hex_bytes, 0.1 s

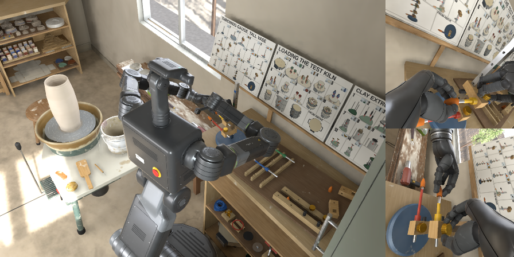R 176 1123 1327, 45 89 0, 0 0 100, 18, tips 15 30 124, 24 64 125, 7 62 125, -10 42 56, -22 42 51. L 124 1157 1417, 46 37 -81, -87 0 -49, 9, tips 15 -34 125, 24 -59 126, 6 -58 126, -10 -42 59, -21 -40 54. Base. Camera 1315, 0 67 74, 100 0 0

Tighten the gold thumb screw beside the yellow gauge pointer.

800800800800800800F6A8008008008008008008008008008008008008008008008077FE810800800800FFF800800800800800800800800800800800800800800800800800800
